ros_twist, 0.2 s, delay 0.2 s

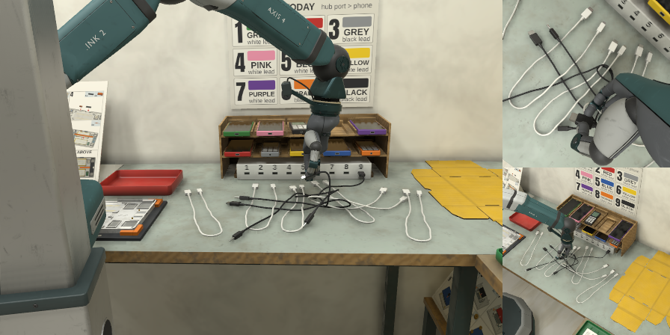R 200 -501 906, -61 24 -75, 75 -13 -65, 4, tips 18 33 106, 18 60 108, 7 45 63. Base. Camera -589 -264 1178, 95 -14 -29, -15 -99 -3

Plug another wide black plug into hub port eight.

twist: {linear: {x: 0.042, y: -0.025, z: 0.000}, angular: {x: -0.30, y: -0.08, z: -0.54}}
gripper: {position: 0.000}
thumb: {thumb_x: 0.000, thumb_y: 0.000, thumb_z: 0.000}
index: {index_x: 0.000, index_y: 0.000, index_z: 0.000}
middle: {middle_x: 0.000, middle_y: 0.000, middle_z: 0.000}
cmd_vel: {linear: {x: 0.000, y: 0.000}, angular: {z: 0.00}}
